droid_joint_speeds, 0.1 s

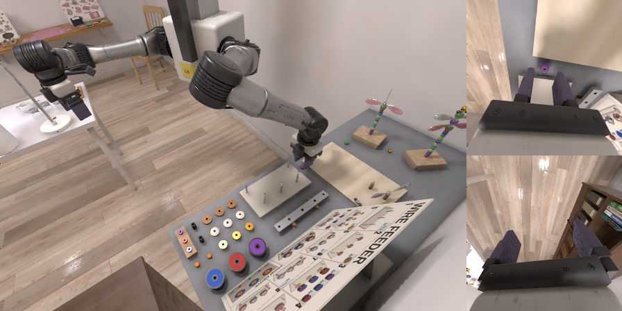R joints 95 21 -72 84 -88 110 -116, 559 -81 1087, 0 0 -100, 0 100 0, 94. L joints 110 20 114 129 94 54 14, 160 561 848, 0 0 -100, 32 95 0, 35. Torso joints 329. Base. Camera 693 727 1450, -50 -48 -72, -61 79 -10

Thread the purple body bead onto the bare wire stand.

[0.00, 0.00, 0.00, 0.01, 0.00, 0.00, 0.00, 0.00, -0.13, 0.06, 0.20, -0.05, 0.21, -0.06, -0.08, 0.63, -0.001, 0.000, 0.000, 0.00]
